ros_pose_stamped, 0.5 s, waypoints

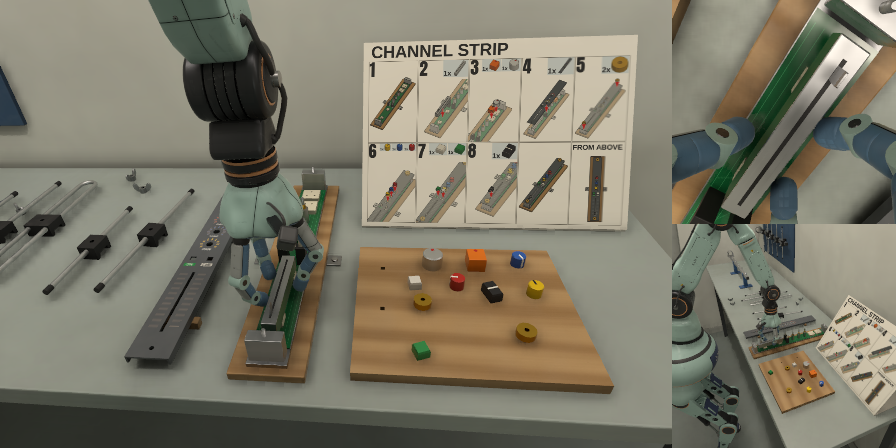R 344 20 36, -3 -7 -100, -33 94 -5, 41, tips 0 -29 147, 25 15 146, -25 14 146. Base. Camera -8 -226 404, 76 34 -56, 38 -92 -5
pose: {position: {x: 0.3440, y: 0.0197, z: 0.0358}, orientation: {x: 0.169, y: -0.985, z: 0.030, w: 0.018}}
gripper: {position: 0.0411}
thumb: {thumb_x: 0.0000, thumb_y: -0.0287, thumb_z: 0.1465}
index: {index_x: 0.0247, index_y: 0.0146, index_z: 0.1465}
middle: {middle_x: -0.0246, middle_y: 0.0141, middle_z: 0.1465}
base: {forward: 0.0000, left: 0.0000, turn_left: 0.000}

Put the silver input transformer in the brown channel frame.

pose: {position: {x: 0.3773, y: -0.0199, z: 0.0750}, orientation: {x: 0.230, y: -0.973, z: 0.011, w: 0.009}}
thumb: {thumb_x: 0.0000, thumb_y: -0.0283, thumb_z: 0.1465}
index: {index_x: 0.0242, index_y: 0.0146, index_z: 0.1464}
middle: {middle_x: -0.0249, middle_y: 0.0141, middle_z: 0.1464}
